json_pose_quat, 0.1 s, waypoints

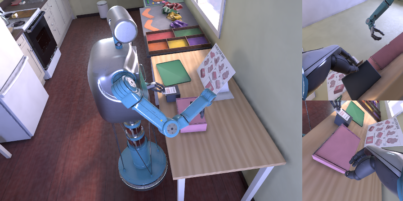R 462 -145 175, -6 -23 -97, 25 94 -24, 27, tips 15 26 125, 21 67 125, 4 67 125. L 265 233 79, 79 -39 -47, -42 20 -88, 1, tips 15 -40 125, 21 -56 126, 4 -56 125. Base. Camera 133 -968 1166, 2 72 -70, 99 -11 -9
{"right": {"position": [0.462, -0.145, 0.175], "rotation": [0.015, -0.128, -0.985, 0.119], "gripper": 0.027, "thumb": [0.015, 0.026, 0.125], "index": [0.021, 0.067, 0.125], "middle": [0.004, 0.067, 0.125]}, "left": {"position": [0.265, 0.233, 0.079], "rotation": [0.273, -0.455, 0.726, -0.437], "gripper": 0.001, "thumb": [0.015, -0.040, 0.125], "index": [0.021, -0.056, 0.126], "middle": [0.004, -0.056, 0.125]}, "base": [0.000, 0.000, 0.000]}

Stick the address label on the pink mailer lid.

{"right": {"position": [0.463, -0.145, 0.176], "rotation": [0.018, -0.127, -0.985, 0.115], "index": [0.021, 0.067, 0.126]}, "left": {"rotation": [0.269, -0.454, 0.730, -0.434], "gripper": 0.000, "thumb": [0.015, -0.043, 0.125], "index": [0.021, -0.053, 0.125], "middle": [0.003, -0.056, 0.125]}}
